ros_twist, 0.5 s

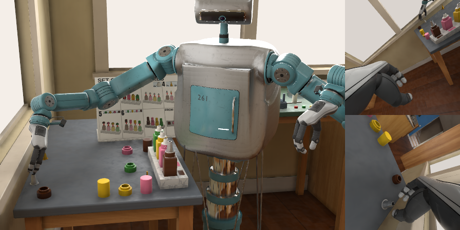R 626 -428 63, 27 -21 -94, 63 77 0, 35, tips 15 22 124, 21 72 126, 4 71 125. L 328 389 198, 0 0 -100, -87 50 0, 31, tips 15 -24 124, 21 -70 125, 4 -70 125. Base. Camera 1464 605 588, -83 -49 -26, -51 86 1

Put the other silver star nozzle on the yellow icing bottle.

right_twist: {linear: {x: 0.001, y: -0.002, z: -0.010}, angular: {x: -0.01, y: 0.01, z: -0.01}}
right_gripper: {position: 0.035}
right_thumb: {thumb_x: 0.000, thumb_y: 0.000, thumb_z: 0.000}
right_index: {index_x: 0.000, index_y: 0.000, index_z: 0.000}
right_middle: {middle_x: 0.000, middle_y: 0.000, middle_z: 0.000}
left_twist: {linear: {x: 0.000, y: 0.000, z: 0.000}, angular: {x: 0.00, y: 0.00, z: 0.00}}
left_gripper: {position: 0.031}
left_thumb: {thumb_x: 0.000, thumb_y: 0.000, thumb_z: 0.000}
left_index: {index_x: 0.000, index_y: 0.000, index_z: 0.000}
left_middle: {middle_x: 0.000, middle_y: 0.000, middle_z: 0.000}
cmd_vel: {linear: {x: 0.000, y: 0.000}, angular: {z: 0.000}}
